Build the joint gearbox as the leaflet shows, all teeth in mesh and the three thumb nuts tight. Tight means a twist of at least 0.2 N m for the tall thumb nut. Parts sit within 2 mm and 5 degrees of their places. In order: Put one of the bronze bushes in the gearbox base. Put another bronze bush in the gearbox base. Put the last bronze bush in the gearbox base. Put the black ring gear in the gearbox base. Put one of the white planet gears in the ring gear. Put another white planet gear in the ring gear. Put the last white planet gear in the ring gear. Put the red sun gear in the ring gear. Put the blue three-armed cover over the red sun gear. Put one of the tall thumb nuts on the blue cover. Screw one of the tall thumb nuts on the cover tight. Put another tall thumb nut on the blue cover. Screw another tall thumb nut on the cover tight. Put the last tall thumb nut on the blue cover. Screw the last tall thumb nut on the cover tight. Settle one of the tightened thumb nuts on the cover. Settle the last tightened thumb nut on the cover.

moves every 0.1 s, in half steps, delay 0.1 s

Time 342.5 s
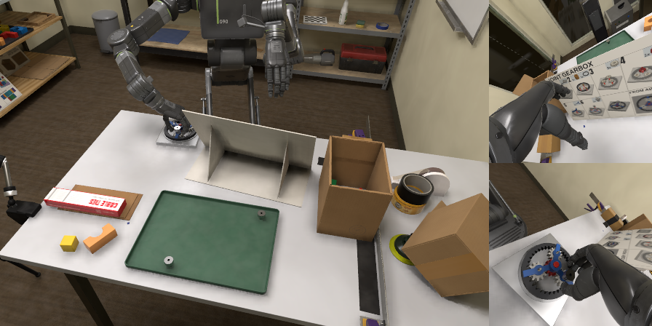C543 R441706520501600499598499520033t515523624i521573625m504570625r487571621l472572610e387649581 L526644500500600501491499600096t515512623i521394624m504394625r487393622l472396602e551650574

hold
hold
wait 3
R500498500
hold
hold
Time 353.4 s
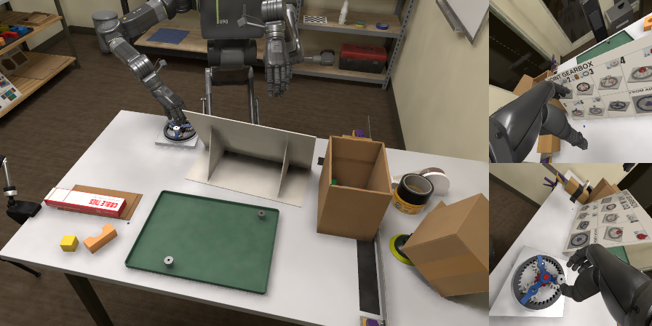C543 R440694520500600500592500460036t515521624i521572625m504572625r487573622l473575609e374643592 L526644500500600501491499600096t515512623i521394624m504394625r487393622l472396602e551650574

R445468502498512499500
R419474502500516500500
R393478502500522500500
R379478501500524500500
R374478501500524500500e464466552
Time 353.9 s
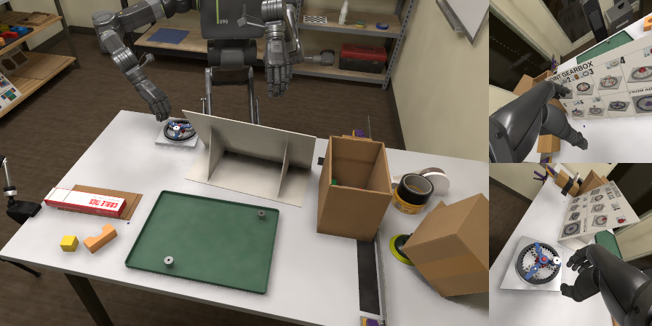C543 R420688520500600499585499448036t515521624i521572625m504572625r487573622l473575609e366638601 L525644500500600501491499600096t515512623i521394624m504394625r487393622l472396602e551650574

R372478502500524500500
R372476502499526502500
R374478501499526502500
R389480503500522500500
R411482501500518500500
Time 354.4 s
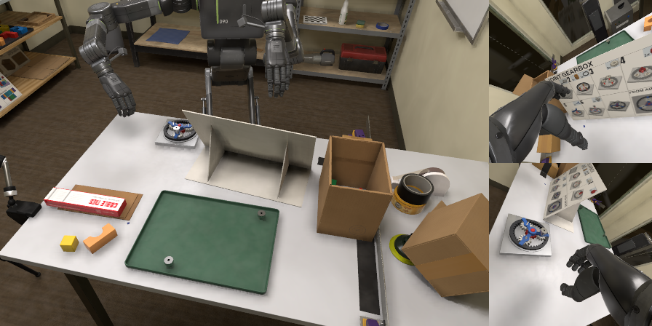C543 R390683520500600499573499432036t515521624i521572625m504572625r487573622l473575609e360631612 L526644500500600501491499600096t515512623i521394624m504394625r487393622l472396602e551650574

R447488502
R478494500
hold
hold
R503496503500502500500
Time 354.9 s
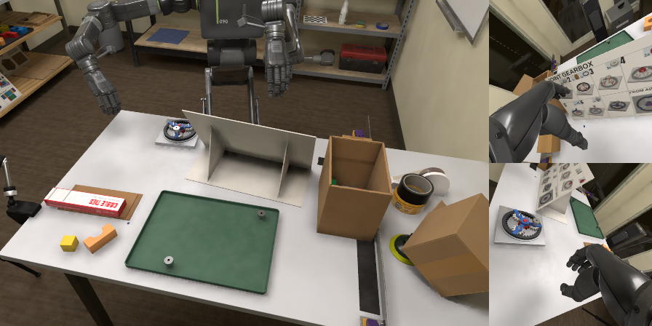C543 R383682520500600499570499429036t515521624i521572625m504572625r487573622l473575609e360631613 L526644500500600501491499600096t515512623i521394624m504394625r487393622l472396602e551650574

hold
hold
hold
B501499503
B505497511
B512493522
